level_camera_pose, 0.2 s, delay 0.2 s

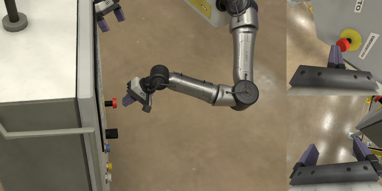R -139 1235 1569, 41 81 -42, -59 -12 -80, 94. L -82 1361 1248, -73 68 -6, -68 -73 8, 0. Camera 2689, -1 73 68, 100 1 0
R465809642541581458441488420094 L479840562427568494432427508000

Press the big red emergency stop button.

L472842562427568493433426495000
